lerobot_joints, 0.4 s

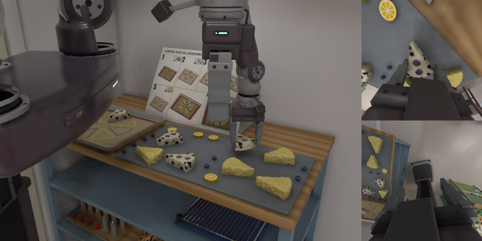R joints -28 11 17 115 0 37 28, 349 -33 325, 0 0 -100, 0 -100 0, 94. L joints 29 68 12 80 0 20 65, 443 405 52, 0 0 -100, 100 8 0, 66. Torso joints 881. Base. Camera 342 -503 480, -10 92 -37, 99 11 -1
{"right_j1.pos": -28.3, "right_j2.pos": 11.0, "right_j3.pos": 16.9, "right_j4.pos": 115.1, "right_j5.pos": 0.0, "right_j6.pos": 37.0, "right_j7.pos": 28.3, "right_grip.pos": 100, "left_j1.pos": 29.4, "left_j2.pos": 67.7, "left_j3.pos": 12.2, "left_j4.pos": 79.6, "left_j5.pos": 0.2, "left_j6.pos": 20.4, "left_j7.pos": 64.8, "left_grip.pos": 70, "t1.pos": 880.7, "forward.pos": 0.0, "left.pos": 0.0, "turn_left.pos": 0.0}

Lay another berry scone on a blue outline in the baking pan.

{"right_j1.pos": -28.3, "right_j2.pos": 11.0, "right_j3.pos": 16.9, "right_j4.pos": 115.1, "right_j5.pos": 0.0, "right_j6.pos": 37.1, "right_j7.pos": 28.3, "right_grip.pos": 100, "left_j1.pos": 29.3, "left_j2.pos": 65.2, "left_j3.pos": 12.1, "left_j4.pos": 81.1, "left_j5.pos": 0.2, "left_j6.pos": 21.6, "left_j7.pos": 64.9, "left_grip.pos": 61, "t1.pos": 880.7, "forward.pos": 0.0, "left.pos": 0.2, "turn_left.pos": 0.0}
